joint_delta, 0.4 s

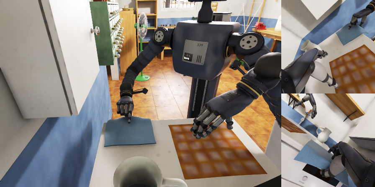R joints 13 41 -35 112 58 -15 -17, 527 -81 852, 50 50 -71, 50 50 70, 45, tips 15 6 124, 15 87 126, 6 44 75, -10 40 66, -21 39 60. L joints 35 42 -5 117 66 -98 -4, 498 261 986, 4 -3 -100, -79 62 -5, 96, tips 15 12 123, 21 -106 124, 4 -106 125, -13 -107 122, -28 -104 102. Torso joints 643. Camera 923 361 1321, -64 -60 -48, -67 74 -2

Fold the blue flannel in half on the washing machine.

R493503522522488478519491t500506500i500493500m500500500l500500500
